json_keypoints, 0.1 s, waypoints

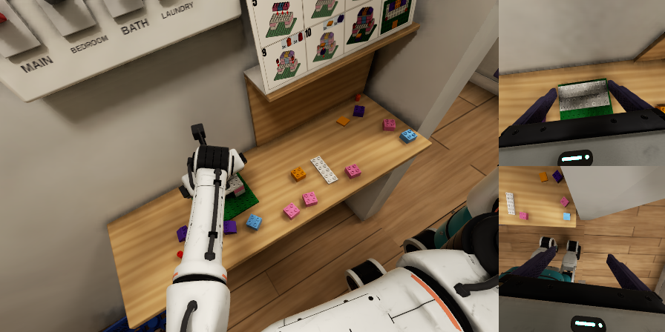R 299 -197 282, 0 0 -100, 0 -100 0, 128. L 482 477 74, 48 6 -87, 13 -99 1, 128. Base. Camera 81 463 652, 56 -13 -82, -39 -91 -13
{"right": {"points": [298.9, -196.8, 401.6, 299.3, -123.2, 281.3, 298.9, -271.2, 281.8]}, "left": {"points": [424.6, 470.2, 178.9, 492.0, 403.8, 74.4, 472.4, 550.5, 73.4]}, "base": [0.0, 0.0, 0.000]}

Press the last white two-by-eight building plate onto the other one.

{"right": {"points": [299.0, -197.4, 401.5, 299.2, -123.3, 281.6, 298.9, -271.3, 281.4]}, "left": {"points": [443.6, 472.5, 195.6, 490.9, 423.7, 82.9, 476.5, 530.8, 82.3]}, "base": [-0.2, 0.0, 0.000]}
